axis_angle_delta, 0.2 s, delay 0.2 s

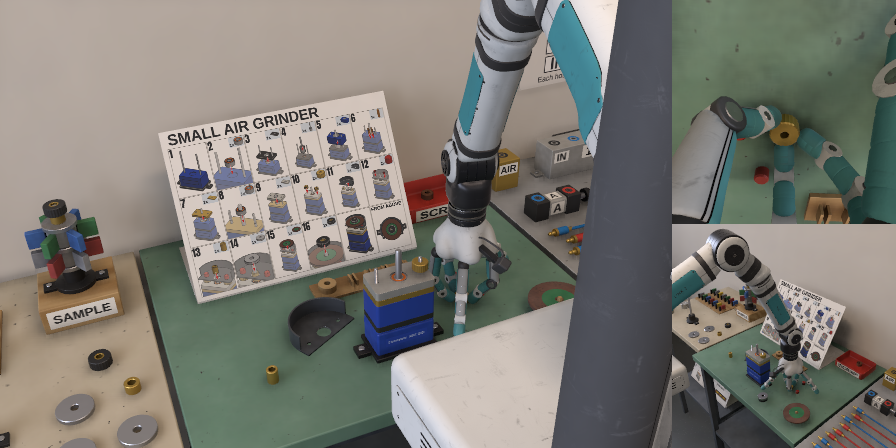R 574 -114 17, 1 0 -100, 78 63 1, 21, tips 0 -17 146, 107 -35 135, 11 15 146, -11 15 147, -109 -36 132. Base. Camera -272 417 775, 80 -29 -53, -37 -93 -5

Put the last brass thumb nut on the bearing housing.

position: 0.0 0.0 0.3; gripper: 0.6; thumb: 0.0 0.8 -0.4; index: -0.7 0.2 0.5; middle: -0.4 -0.6 -0.3; ring: 0.5 -0.8 -0.5; little: 0.9 0.3 0.7
base: 0.0 0.0 0.0
